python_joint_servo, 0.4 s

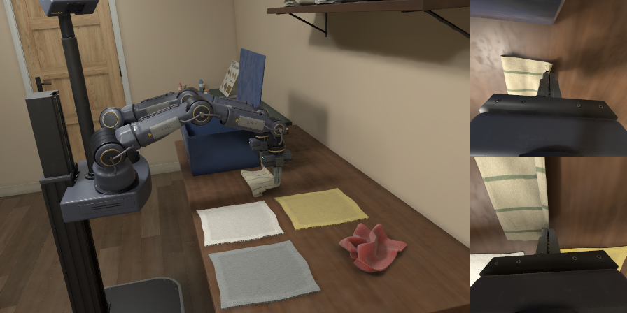R joints -10 78 -17 35 -3 70 -84, 679 -140 48, 0 0 -100, 100 1 0, 2. L joints -15 83 -18 29 -2 73 103, 679 63 49, 0 0 -100, 100 0 0, 1. Torso joints 545. Base. Camera 247 -1635 711, 17 93 -33, 98 -20 -8
right.servo_j([-0.166, 1.358, -0.301, 0.614, -0.056, 1.214, -1.463])
right.gripper.move(0.002)
left.servo_j([-0.269, 1.450, -0.306, 0.499, -0.040, 1.269, 1.802])
left.gripper.move(0.001)
torso.move(0.545)
base.move(0.000, 0.000, 0.000)

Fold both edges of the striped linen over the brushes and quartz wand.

right.servo_j([-0.139, 1.432, -0.297, 0.461, -0.056, 1.287, -1.470])
right.gripper.move(0.001)
left.servo_j([-0.231, 1.551, -0.305, 0.287, -0.038, 1.374, 1.801])
left.gripper.move(0.000)
